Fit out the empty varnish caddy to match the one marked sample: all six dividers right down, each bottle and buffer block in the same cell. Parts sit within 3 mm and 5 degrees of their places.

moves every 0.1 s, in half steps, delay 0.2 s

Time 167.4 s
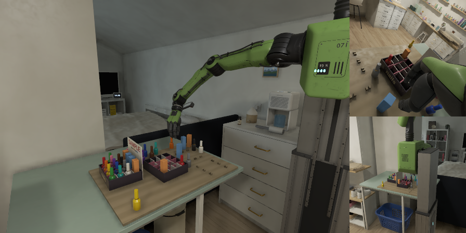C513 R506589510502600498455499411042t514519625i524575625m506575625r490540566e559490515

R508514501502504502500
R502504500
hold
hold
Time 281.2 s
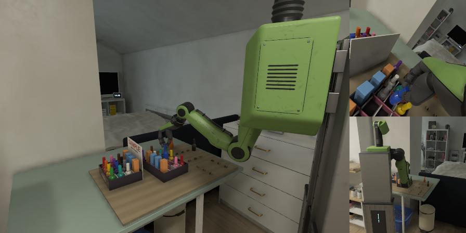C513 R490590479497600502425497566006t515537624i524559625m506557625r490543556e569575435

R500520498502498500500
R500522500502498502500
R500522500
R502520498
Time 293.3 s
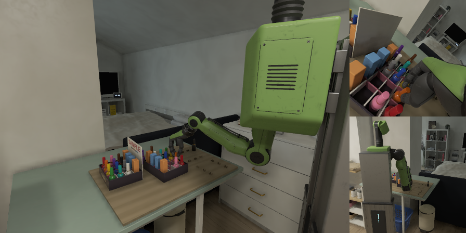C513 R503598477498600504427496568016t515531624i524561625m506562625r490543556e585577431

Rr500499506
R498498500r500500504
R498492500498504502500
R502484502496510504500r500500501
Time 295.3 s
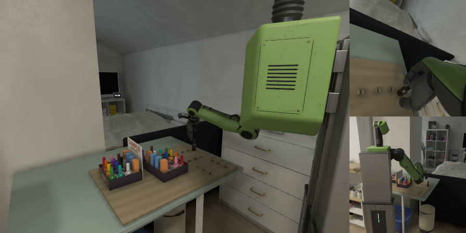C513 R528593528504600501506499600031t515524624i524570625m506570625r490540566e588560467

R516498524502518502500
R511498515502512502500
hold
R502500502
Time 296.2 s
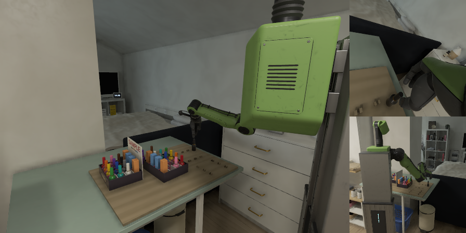C513 R532593536502600501524498597031t515524624i524570625m506570625r490540566e588558470

R500526500498500502500t500504500i500498500r500500499
R500522500t500499500i500499500r500500501
R500516500t500502500i500496500m500497500
R498510500t500510500i500489500m500489500
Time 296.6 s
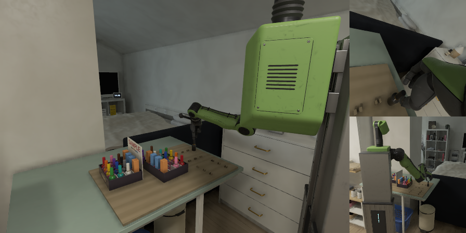C513 R533599536501600500524500597027t515527624i524568625m506568625r490540565e587558469

R498508500t500506500i500494500m500494500
R500504500500500500500t500505499i499498499m500498499r500500499
Rt500501500i500497500m500498500
Rt500503500i500496500m500496500
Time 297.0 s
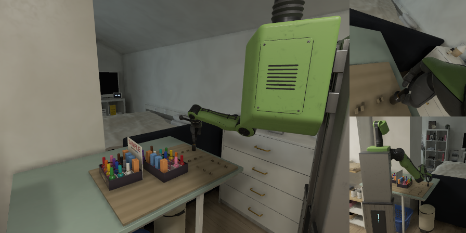C513 R533601536501600499524501597012t515533624i524560625m506561625r490540566e587559469

Rt500502501i500496501m500497501
Rt500499500i500499500m500501500
Rt500504499i499498499m500500499
Rm500499499r500500497
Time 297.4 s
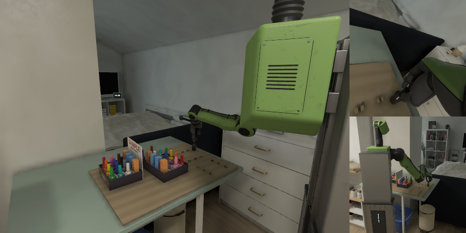C513 R533601536501600499524501597010t515534625i524558626m506559625r490540566e587559469

Rt501506498i500497499m500497499
R500498500500498500500t501504499i500497499r500500497
R498490498502494498500t501505499i500496499r500500497
R498480498503488494500t501506498m500497499
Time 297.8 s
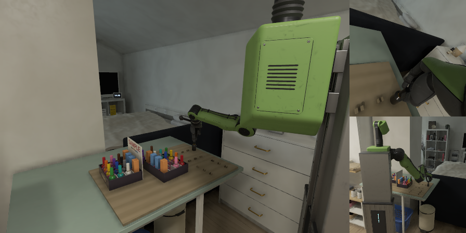C513 R533601536501600499524500597008t515535624i524558625m506558624r490540563e587559469

R492462495505480492500t501507498i499496499r500500497
R483446492507474493500i499496499r500501497
R467434483508470495500
R456428472510466497500r500501498
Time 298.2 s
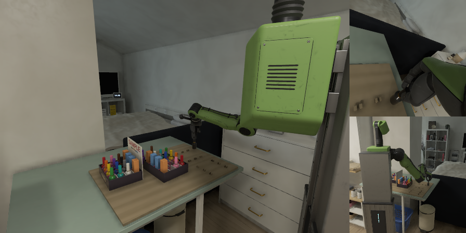C513 R532595536505600503512497599007t515536624i524558625m507558624r490540560e589558470

R448432457508464499500r500501498
R443444443506464501500
R440460428502464502500
R441472416500464502500
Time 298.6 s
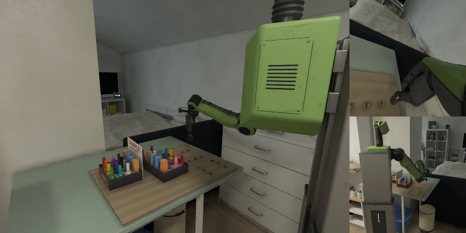C513 R522580529505599511486490599007t515536624i524557626m507558624r490542557e586559469

R444482411498466504500t501508498i499495498m499497499r500501500
R448490407496466504500t501509497i499494498m499496499
R448496405494466503500t501508498i499495498
R448500405493468505500t502509497
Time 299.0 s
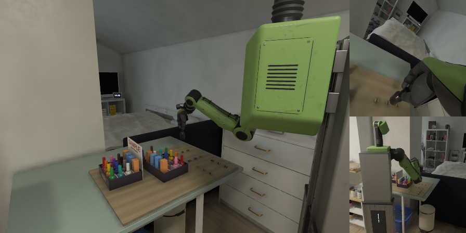C513 R508574508500599512458489590007t515536624i524557625m506557625r490543556e580565460

R450502405492470505500t502510497i498494498m500496498r500500499
R454504404492470505500
R456508402492470505500t501506498i499496498m500498499
R458514402490470505500t501507498i499495498
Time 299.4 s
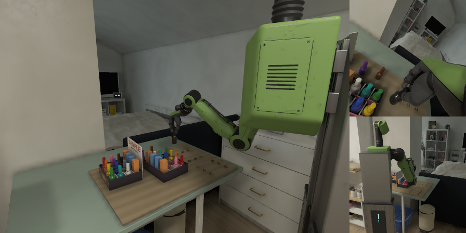C513 R498574487494600506438492578006t515536624i524557625m506557624r490543556e572572446

R462524408490470501500t501508498
R469536423492470497500t501507498
R480544452499474494500
R490544479503478490500i499495499r500500501
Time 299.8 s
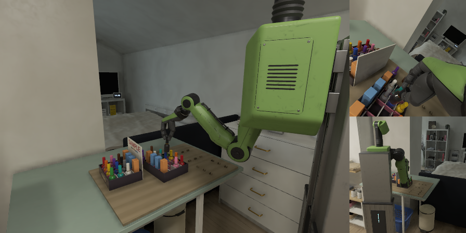C513 R491578470492600499424495564007t515536624i524557625m506557624r490543555e566576429

R497534492505484492500
R500522498504490496500
R500510498502496498500
hold
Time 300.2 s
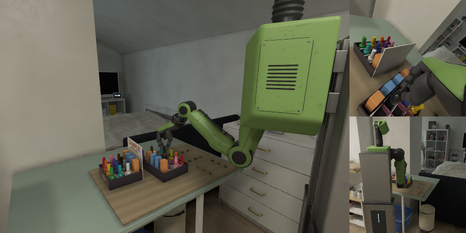C513 R489587465498600500415498552007t515536624i524557626m506557625r490543556e567576425

hold
hold
R500510502
R500520502
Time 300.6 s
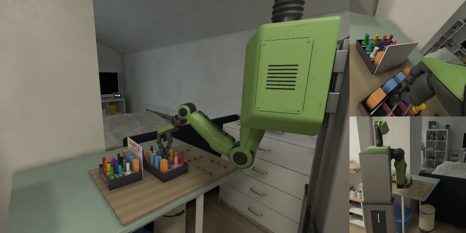C513 R489588465499600501414499551007t515536624i524557626m506557625r490543556e567576424

R502524502
R502524500502502502500
R502524500
R502524500502502502500
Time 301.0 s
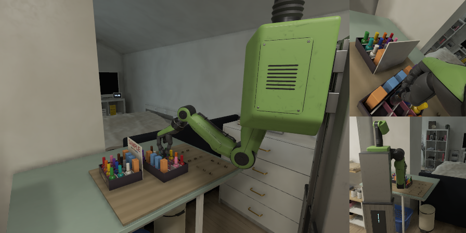C513 R489592466499600501414498552007t515536624i524557626m506557625r490543556e569577423

R502522498
R502520498500500502500
hold
hold
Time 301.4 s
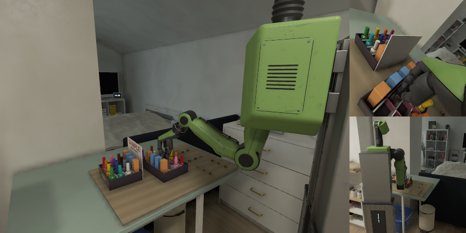C513 R489597466497600502415496552007t515536624i524557626m506557625r490543556e572577422

R500500500
R500500500500500500500
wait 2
R498500498
R498502498
R500504500
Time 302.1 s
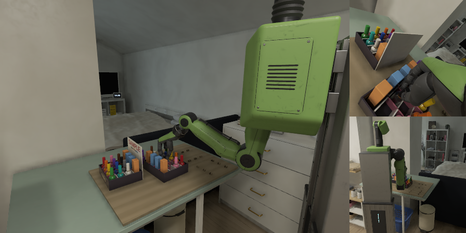C513 R490598465497600502415496552007t515536624i524557626m506557625r490543556e572578422

hold
hold
hold
Rt500503499i499497499m500499499
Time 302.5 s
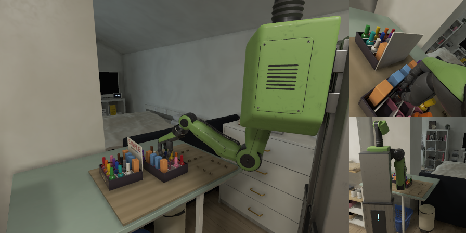C513 R489598465496600502415496552007t515536624i524557626m506557625r490543556e572578421

Rt500501500i500500501m500499500
Rt500499500i500502500m500502500
Rt500497500i500503500m500503500
Rt500496500i500504499m500505500
Rt500494500i500507500m500506501r500499502
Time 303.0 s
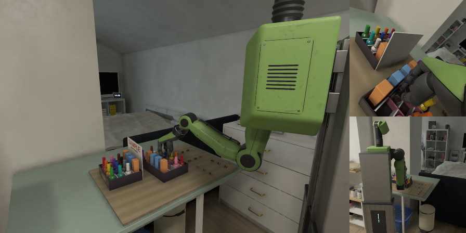C513 R490598465497600502415496552010t515534624i524559626m506558624r490543556e572578421

Rt500496500r500499505
Ri500503500m500503501r500499505
Rr500499506
Rr500499505
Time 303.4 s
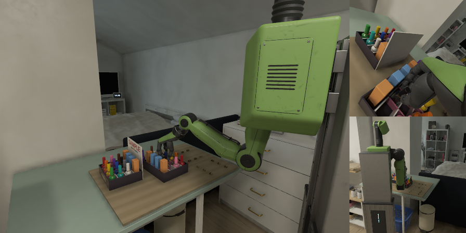C513 R489598465497600502415496552021t515529624i524565626m506564625r490542559e572578421

R498494500r500499504
R498482500r500499502
R489472507t500495500i500505500m501506500
R476468520502502502500
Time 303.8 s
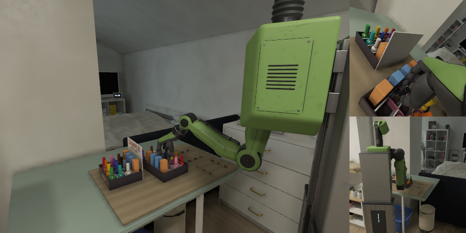C513 R489597465497600501415496552021t515529624i524565626m506564626r490541565e572577422

R457470536504502504500
R439474551504502504500
R430480560502504502500
R428488564502504500500
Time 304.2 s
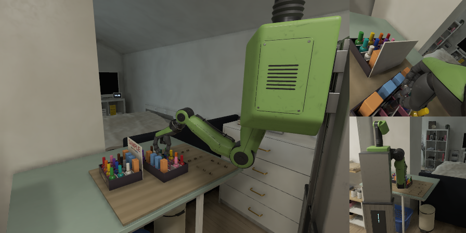C513 R480590473494600504416493553031t515524624i524570626m507570626r490540566e562575429

R430498562500504498500
R433506558498504496500
R443512551496504496500
R458514538496504496500
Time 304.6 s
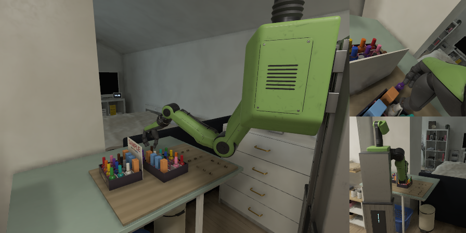C513 R467589485496600503417495556031t515524624i524570626m507570626r490540566e548567440

R472514526496504496500
R482510517
R491506509500500498500
hold
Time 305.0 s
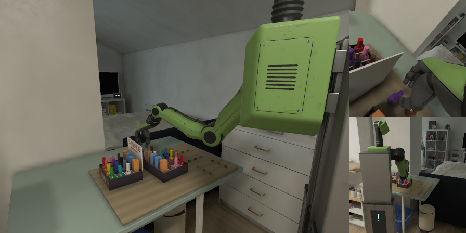C513 R458592493500600500419500558031t515524624i524570626m507570626r490540566e540560445

R500500500500500500500
hold
hold
R500510500t501503500i500498500m500498500
R502522500t501507499i499495499m499496499r500500498
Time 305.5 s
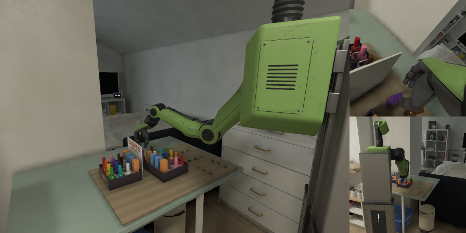C513 R457593493501600500419500558031t515524624i524570626m507570626r490540566e540560445

R502526498t500502500i500498500m500498500r500500501
R500524500t500499500r500500501
R500520500i500502500m500501500
R500516498t500502501i500496500m500496500
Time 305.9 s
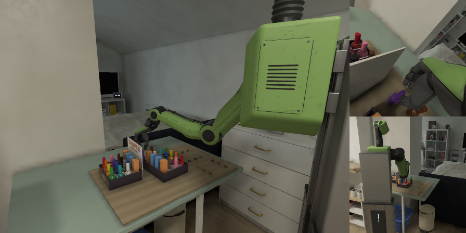C513 R458598493501600500419500558026t515527624i524567626m507568625r490540566e541561444

R500512498t500510501i500489500m500489500
R500510500t500507500i500493500m500494500
Rt500506498m500497499r500500499
Rt500504500i500497500m500496500r500500499
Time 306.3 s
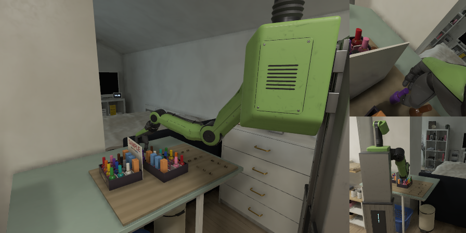C513 R458601493501600500419500558012t515533625i524560626m507560626r490540566e541561444

Rt500503499i500497499m500497499
Rt500507499i499495499m500496499r500500498
Rt501509497i499496498m499497498r500500497
Rt501509497
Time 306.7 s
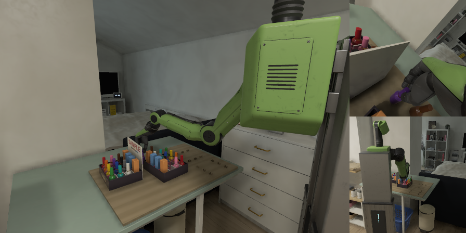C513 R458601493501600500419500558008t515535624i524558625m507558625r490540565e541561444

Rt501509497i499495498m500496498r500500497
Rm500496499r500500497
R500496500500502502500i499494499
R502486498501502506500t501509497i499494498r500500497
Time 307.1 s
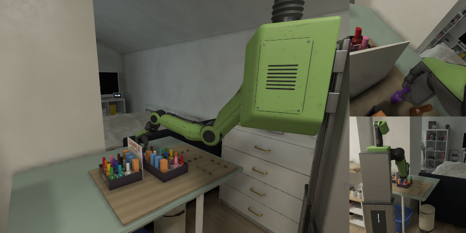C513 R458601493501600500419500558007t515537624i524559625m506558624r490540561e541561444

R504470496505502510500
R510448495507502515500i499494498m500496498r500501497
R519430490509502515500
R534418483509502515500
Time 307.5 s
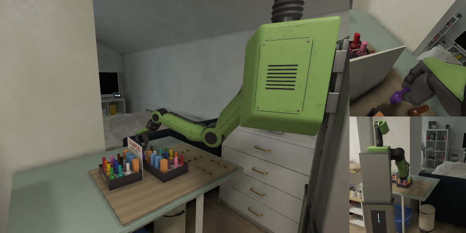C513 R459592492492600504420491559006t515537624i524558625m506557625r490541558e544564443

R548418474509502515500r500501499
R565432464505502510500
R580448457504502504500
R589470452500502498500r500501499
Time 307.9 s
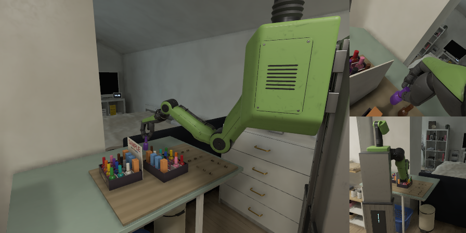C513 R468577487483598510422480560006t515537624i524558625m506557625r490542556e554569439

R591492446497502494500
R587518447493502487500
R578538455489502483500
R555552469487504483500
